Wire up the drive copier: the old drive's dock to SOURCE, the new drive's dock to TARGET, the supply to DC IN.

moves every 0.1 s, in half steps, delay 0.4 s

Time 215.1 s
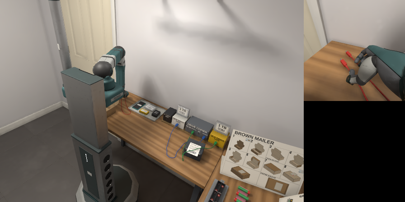C533 R443746645460583539570499572015t517525607i517568608m506544574e446616598

hold
R502500499
hold
hold
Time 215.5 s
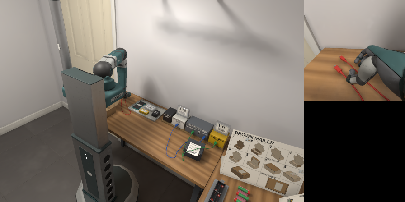C533 R448745646459576550577500564015t517526607i517568608m506544574e449619598

hold
R475502513491486491500i500501500
R450504526484474484500t500499500
R440508533482468481500
R447514529483470483500
R467522516489482488500
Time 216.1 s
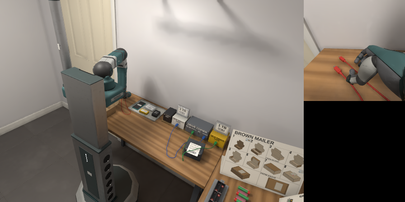C533 R448745646459575551578500563015t517526607i517568608m506544574e449619598

R486524505t501505500i501494500
R498516504
R503504510500500500500
Ri500495500
